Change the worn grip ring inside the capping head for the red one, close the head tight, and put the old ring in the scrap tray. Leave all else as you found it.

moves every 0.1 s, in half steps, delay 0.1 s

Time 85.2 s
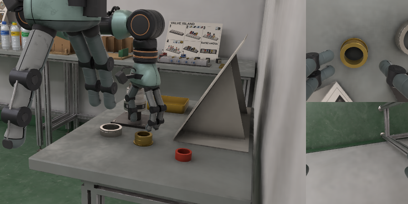C515 R477527334500600500540500592126t500425646i512574647m488574647e407494364 L494562443500600499432501573059t500539646i512462646m488462646e421504476

L491436555502462501500
L490446561502460501500
L487458564500460500500
L485464567499460502500
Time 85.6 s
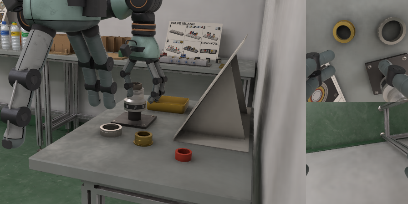C515 R477527334500600500540500592126t500425646i512574647m488574647e407494364 L493550453500600499416500555058t500538646i512463646m488463646e421505483

L485472574499460502500
L484480576500462500500
L482490581500460500500
L482496581500462500500
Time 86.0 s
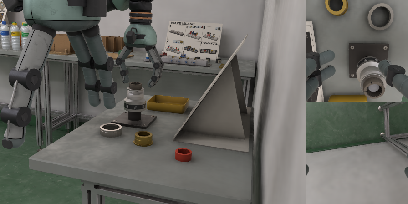C515 R477527334500600500540500592126t500425646i512574647m488574647e407494364 L490544467500600499404501529058t500538646i512463646m488463646e421505502

L486502570500468500500
L490506550499476502500
L494504526499486502500
hold
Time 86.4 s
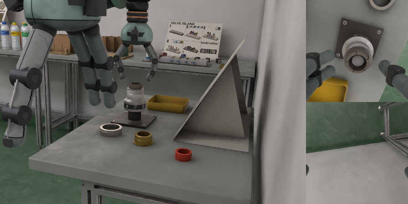C515 R477527335500600500540500592126t500425646i512574647m488574647e407494364 L487545482500600499400500505058t500538646i512463646m488463646e422498525

hold
hold
L497502501
L497510501t500499500
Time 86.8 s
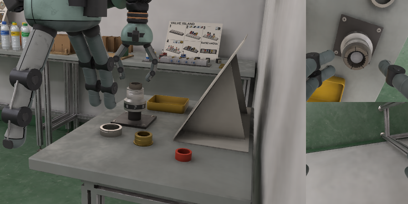C515 R477527334500600500540500592126t500425646i512574647m488574647e407494364 L487545482500600499400500504058t500538646i512463646m488463646e422498525

L499516502t500495499i500503500m500503500
L500520500t500498500i500502500m500502500
L499516497t500494499i500505500m500505500
L499512497t500501500i500501500m500501500
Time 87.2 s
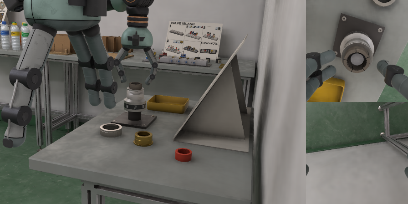C515 R477527335500600500540500592126t500425646i512574647m488574647e407494364 L488548483500600499400500504053t500535645i512464646m488464647e421498524

hold
Lm500499500
L497498501
hold
Lt500498500i500502500m500502500
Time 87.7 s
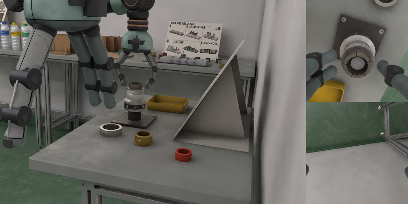C515 R477527335500600500540500592126t500425646i512574647m488574647e407494364 L488550482500600499400500505053t500536645i512466646m488466647e420499523

Lt500495500i500504500m500504500
Lt500498500i500502500m500502500
L496498500t500493499i500506499m500506499
Lt500496500i500504500m500504500
Lt500489500i500512500m500512500
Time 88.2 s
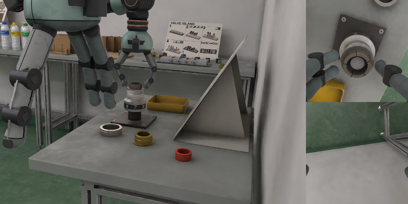C515 R477527334500600500540500592126t500425646i512574647m488574647e407494364 L487550482500600499400500505044t500531645i512470646m488470646e420499523

Lt500489501i500511501m500511501
Lt500489500i500511500m500512500
Lt500498499i500500499m500501499
Lt500489495i500506497m500507496
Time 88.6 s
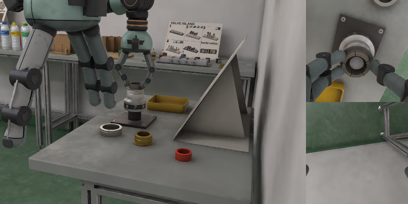C515 R477527334500600500540500592126t500425646i512574647m488574647e407494364 L487550482500600499400500505030t500524647i512477647m488476648e420499524

Lt500481491i500512494m500513494
Lt500480492i500514495m500515495
Lt500479492i500516495m500517495
hold
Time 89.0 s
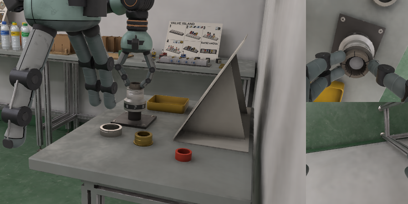C515 R477527335500600500540500592126t500425646i512574647m488574647e407494364 L487550482500600499400500505029t500523645i512477646m488476646e420499523

hold
L498496499
L498494499
L498490499
L498488499
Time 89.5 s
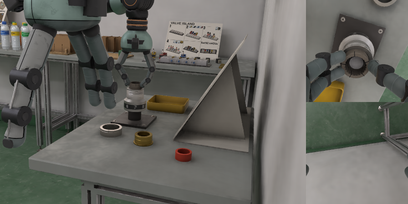C515 R477527335500600500540500592126t500425646i512574647m488574647e407494364 L487550482500600499400500505029t500523645i512477646m488476646e420499523

L498488499
L498488499
L497486501
L497482501
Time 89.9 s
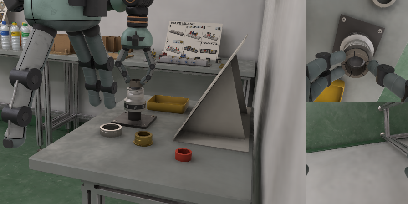C515 R477527334500600500540500592126t500425646i512574647m488574647e407494364 L487548482500600499400500504029t500523645i512477646m488476646e421498524

L497480501
L496482500
L496488500
hold
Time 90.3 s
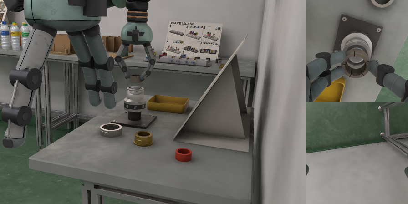C515 R477527335500600500540500592126t500425646i512574647m488574647e407494364 L487544482500600499400500505029t500523645i512477646m488476646e422497526

hold
hold
L507496514500504500500
L518496531500506500500
L531498551500510500500
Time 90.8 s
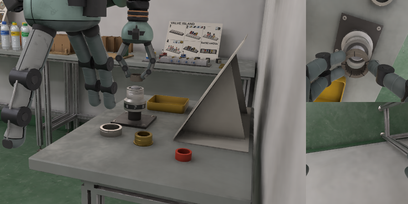C515 R477527334500600500540500592126t500425646i512574647m488574647e407494364 L489544485500600499400500507029t500523645i512477646m488476646e424495530

L539502563500512500500
L543506569501514498500
L543508569499514497500
L542514567500512500500
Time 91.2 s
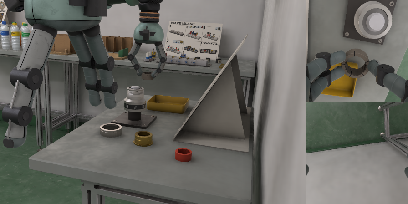C515 R477527335500600500540500592126t500425646i512574647m488574647e407494364 L497545497500600499401500515029t500523645i512477646m488476646e430488539

L542518562500510500500
L542526560500510500500
L542534560501512498500
L537546556501510498500
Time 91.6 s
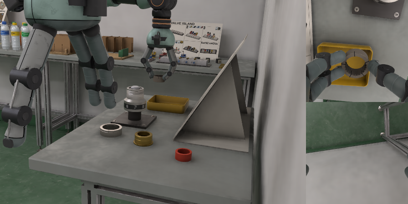C515 R477527335500600500540500592126t500425646i512574647m488574647e407494364 L506550511499600499403499523029t500523645i512477646m488476646e435481545

L532554548501508498500
L523564533
L516570524501504498500
L507558509
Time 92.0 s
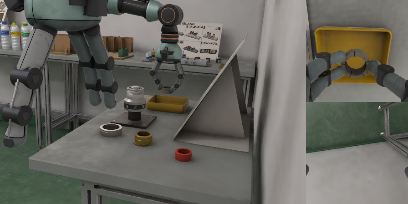C515 R477527335500600500540500592126t500425646i512574647m488574647e407494364 L513563520499600499404500528028t500523645i512477646m488476646e438484540

L505542504
L502530501
L500524500
L498516499
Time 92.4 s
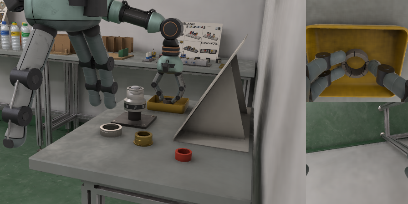C515 R477527335500600500540500592126t500425646i512574647m488574647e407494364 L514573521500600499404500528028t500523645i512477646m488476646e440489533

L498510499
L497506501
L497504501
hold
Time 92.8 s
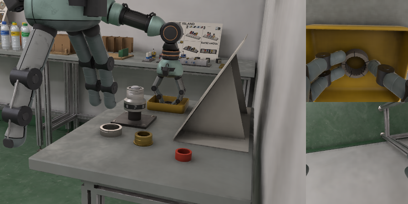C515 R477527335500600500540500592126t500425646i512574647m488574647e407494364 L514574521500600499404500528028t500523645i512477646m488477646e440489532

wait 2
L498498499
Lt500485495i500512497m500513496
L498496499t500495499i500504499m500505499
Lt500501500i500499500m500499500
Lt500502500i500498500m500498500
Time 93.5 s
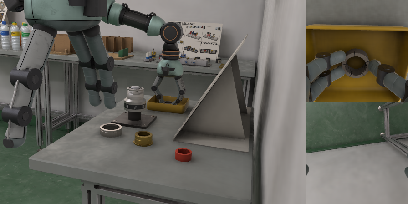C515 R477527335500600500540500592126t500425646i512574647m488574647e407494364 L515574521500600499404500528031t500524645i512477646m488476646e440489532

Lt500503500i500497500m500497500
Lt500503500i500496500m500496500
Lt500508500i500492500m500492500
Lm500494500
L498498499
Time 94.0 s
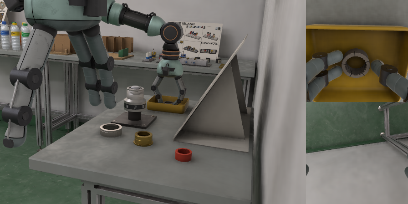C515 R477527335500600500540500592126t500425646i512574647m488574647e407494364 L515574521500600499404500528043t500530645i512471646m488470647e440489532

hold
hold
hold
L496480498
L496460498
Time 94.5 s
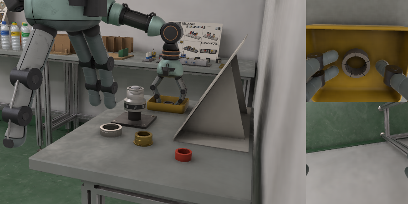C515 R477527335500600500540500592126t500425646i512574647m488574647e407494364 L515574521500600499404500528049t500534645i512467646m488468646e440489532

L496436500
L493422495t500501500i500499500m500499500
L482418480500496500500
L471424465499492502500t500502500i500498500m500498500
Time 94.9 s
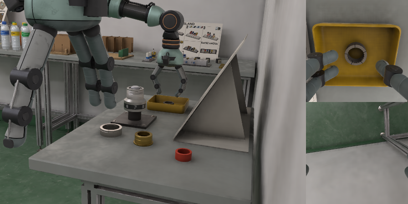C515 R477527335500600500540500592126t500425646i512574647m488574647e407494364 L514561520501600499404501528050t500534645i512467646m488467646e438483541

L462434450499490502500
L455444441500488500500t500502500i500498500m500498500
L450458432500488500500
L449472429499488502500t500502500i500498500m500498500
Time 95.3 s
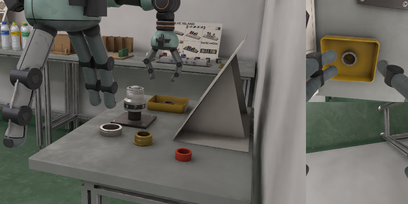C515 R477527335500600500540500592126t500425646i512574647m488574647e407494364 L507549511500600500402501522052t500535645i512466646m488466646e436480545

L450482428499488502500
L451488428500490500500m500498500
L451490428500490500500
L449492429500492500500
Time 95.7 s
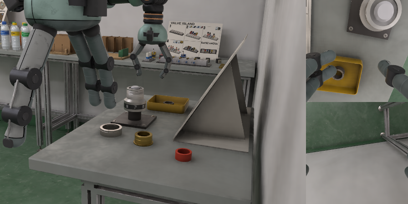C515 R477527335500600500540500592126t500425646i512574647m488574647e407494364 L497545497500600500401500514056t500537645i512464646m488464646e431487540

L458494440500494500500
L469496455500494500500
L486496477
L495498491
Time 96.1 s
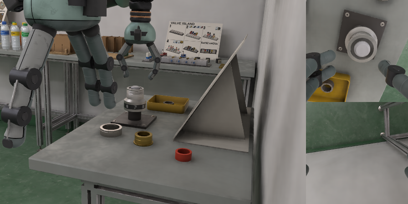C515 R477527334500600500540500592126t500425646i512574647m488574647e407494364 L489544483501600500400501508056t500537645i512464646m488463646e423497526

hold
hold
hold
hold
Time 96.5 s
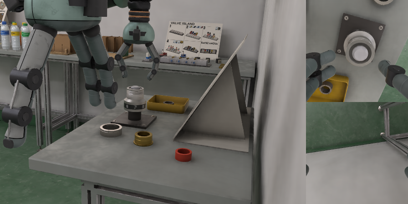C515 R477527335500600500540500592126t500425646i512574647m488574647e407494364 L489544483500600500400500508056t500537645i512464646m488463646e423497526

L497498481500504500500
L498500458500506500500
L501502434500510500500
L504504417500514500500t500501500i500499500
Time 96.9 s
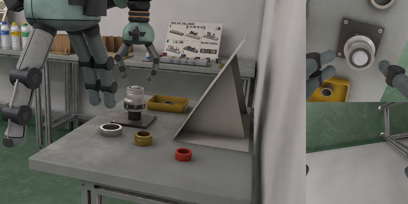C515 R477527335500600500540500592126t500425646i512574647m488574647e407494364 L489544478500600499401500511056t500537645i512464646m488463646e422502514

L511506409500514500500
L521510411500514500500m500499500
L528516414500514500500
L531522418500512500500t500501500i500499500
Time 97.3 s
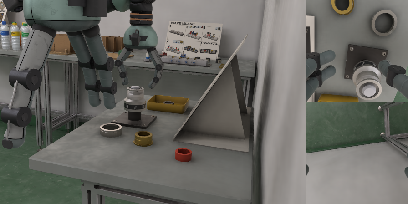C515 R477527334500600500540500592126t500425646i512574647m488574647e407494364 L491546462500600499402500520057t500538645i512463646m488463646e422506494

L535526424501510498500
L542530424499510497500t500502500i500498500m500499500
L547534428499512497500
L547536437498512499500m500498500
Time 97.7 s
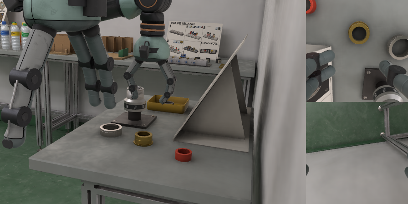C515 R477527334500600500540500592126t500425646i512574647m488574647e407494364 L499552445499600500404500528059t500539645i512463646m488463646e428504476

L549540442498510499500
L549542442498508499500
L549544444
L545544447
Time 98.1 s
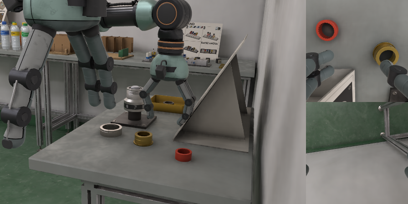C515 R477527334500600500540500592126t500425646i512574647m488574647e407494364 L510561432499600499406499535061t500540645i512462646m488461646e439498467

L534536453
L523524464
L510512480
hold
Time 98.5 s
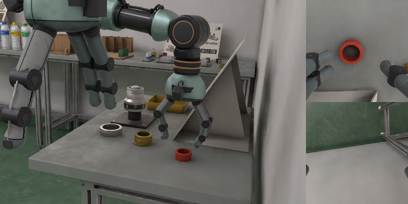C515 R477527334500600500540500592126t500425646i512574647m488574647e407494364 L518569422499600499406499535061t500540645i512462646m488461646e452490460

hold
hold
hold
hold
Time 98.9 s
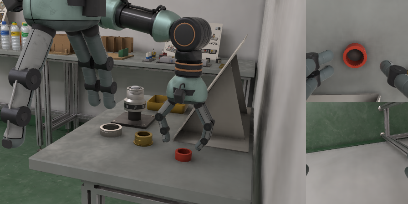C515 R477527334500600500540500592126t500425646i512574647m488574647e407494364 L518569421500600499406500535061t500540645i512462646m488461646e452489460

hold
L498498504
L498498504
hold
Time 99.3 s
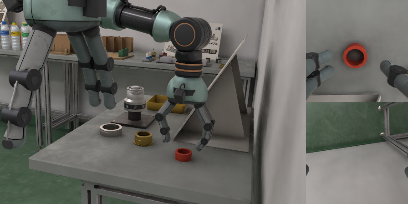C515 R477527334500600500540500592126t500425646i512574647m488574647e407494364 L518569421500600499406500535061t500540645i512462646m488461646e452489460

hold
L497500501m500501500
L499506502m500500501
L497512501t500495500i500503500m500503500
L497514501t500497500
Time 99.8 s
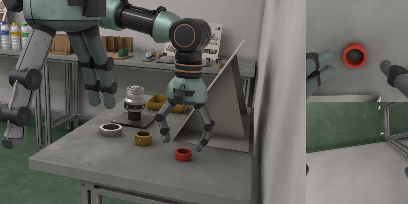C515 R477527334500600500540500592126t500425646i512574647m488574647e407494364 L518571421499600499406500535061t500540645i512462646m488461647e453489460

L498514499t500493500i500505500m500505500
L498516499t500499500i500502500m500502500
L497514501t500495500i500503500m500504500
L497510501t500502500i500500501m500499500
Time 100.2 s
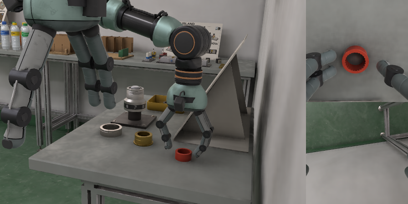C515 R477527334500600500540500592126t500425646i512574647m488574647e407494364 L518574421500600499406500535052t500535645i512465646m488465647e455488460

L497502501m500499500
Li500499500m500499500
hold
hold
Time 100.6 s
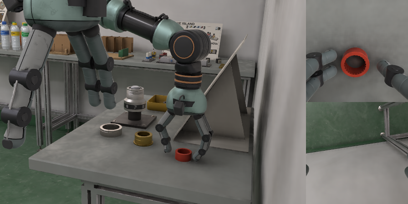C515 R477527334500600500540500592126t500425646i512574647m488574647e407494364 L518575421500600499406500535054t500536645i512465647m488465647e455487460

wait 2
L497498501t500498500i500502500m500502500
Lt500492499i500506499m500506499
L498498499t500493500i500507500m500507500
Lt500489500i500512500m500512500
Lt500489501i500511501m500511501
L497498503t500489500i500511500m500512500
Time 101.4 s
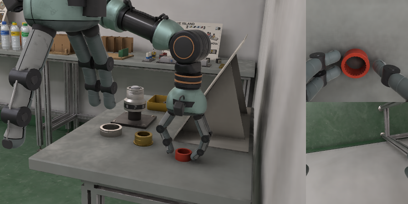C515 R477527334500600500540500592126t500425646i512574647m488574647e407494364 L518576420500600499406500535036t500527645i512474646m488474646e456487459

Lt500497499i500502499m500503499
Lt500489496i500508497m500508497
Lt500481492i500514495m500514495
Lt500480492i500515495m500515495
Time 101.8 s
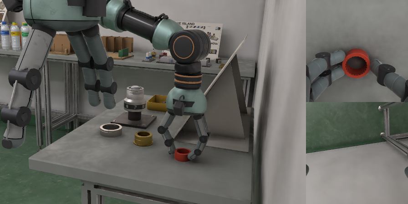C515 R477527334500600500540500592126t500425646i512574647m488574647e407494364 L518576421500600499406500535031t500525646i512477647m488477647e455487459

Lt500478491i500517494m500517494
Lt500479492
hold
hold
L499478502
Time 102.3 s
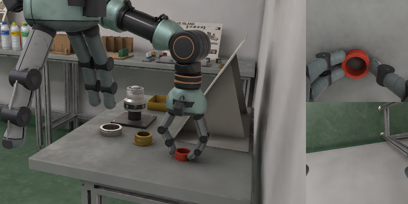C515 R477527334500600500540500592126t500425646i512574647m488574647e407494364 L518576421500600499406500535029t500523645i512477646m488477646e455487459

L498460506
L487448521
L473446539500498500500
L461448553
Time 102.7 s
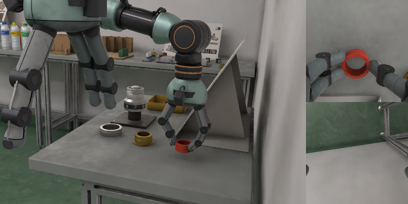C515 R477527334500600500540500592126t500425646i512574647m488574647e407494364 L517568423500600499406500535028t500523645i512477646m488477646e448493463

L452450560502496501500
L446454562502492501500
L447454561502490501500
L446456564502488501500
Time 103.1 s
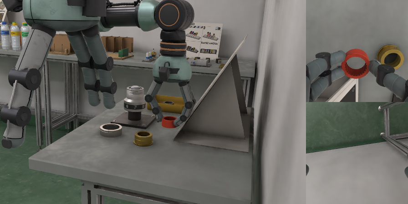C515 R477527334500600500540500592126t500425646i512574647m488574647e407494364 L509559433500600499405501532028t500523645i512477646m488477646e438499468

L449458566502488501500
L454462570500488500500
L460464572499486502500
L463468575501486503500
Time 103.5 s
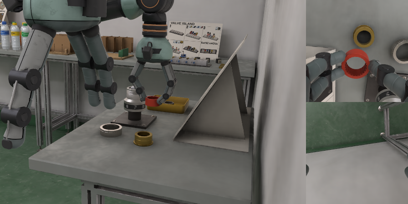C515 R477527334500600501540500592126t500425646i512574647m488574647e407494364 L498549448501600499403501523028t500523645i512477646m488477646e425505481

L465472581501488503500
L468480584500488500500
L470488585500488500500
L474494584500488500500
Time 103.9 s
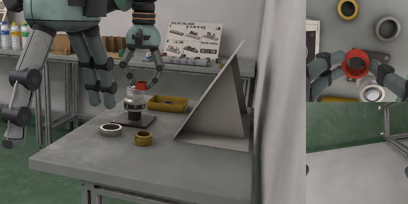C515 R477527334500600500540500592126t500425646i512574647m488574647e407494364 L491544465501600499401501513028t500523645i512477646m488477646e421505502

L479498584499488502500
L484498571499490502500
L488498551500492500500
L493504527
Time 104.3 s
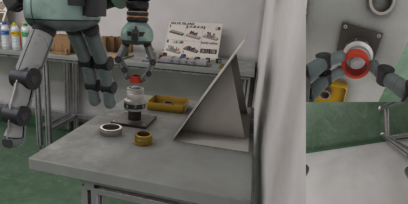C515 R477527335500600500540500592126t500425646i512574647m488574647e407494364 L488544480500600499400500507028t500523645i512477646m488477646e421500521

L498512510
L500516500
L499512497
L498506499
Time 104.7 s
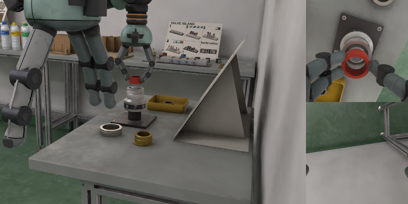C515 R477527334500600500540500592126t500425646i512574647m488574647e407494364 L487547483500600499400500505028t500523645i512477646m488477646e421498526

hold
hold
hold
L498498499
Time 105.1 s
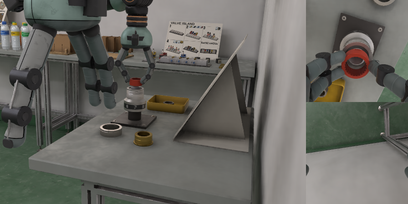C515 R477527335500600500540500592126t500425646i512574647m488574647e407494364 L487547483500600499400501505028t500523645i512477646m488477646e421498526

hold
L499498497
L497498497
hold
hold
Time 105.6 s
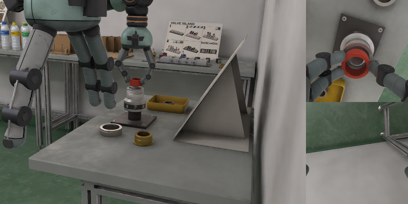C515 R477527335500600500540500592126t500425646i512574647m488574647e407494364 L487548483500600499400501505028t500523645i512477646m488477646e421498525

hold
L497500501
L496502500
L496504500
L496504498
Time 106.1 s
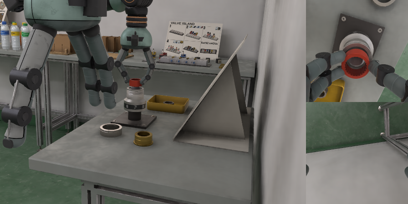C515 R477527335500600500540500592126t500425646i512574647m488574647e407494364 L487548483500600499400500505028t500523645i512477646m488477646e420498525

L498504499
L500504500
L500504500
L497504501
